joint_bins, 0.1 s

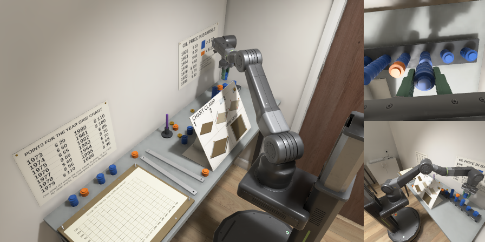R joints 38 69 23 0 88 -38, 608 -508 159, 0 0 -100, 0 -100 0, 33. Torso joints 455. Base. Camera -81 882 1011, 46 -63 -62, -80 -60 1

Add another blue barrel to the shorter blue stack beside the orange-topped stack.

128 129 131 127 125 127 52 128 128 128 128
